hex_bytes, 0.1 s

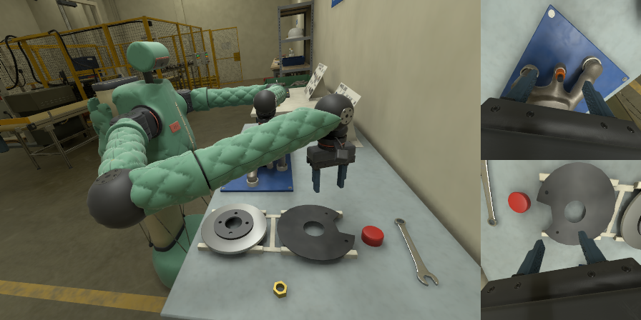R 204 370 511, 1 100 -1, -99 0 -13, 60. L 69 395 814, 0 100 0, -97 0 -25, 79. Base. Camera 535, -6 45 89, 99 12 0

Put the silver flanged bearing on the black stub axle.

8008008008008008007527EC7F971D800800800372800800800
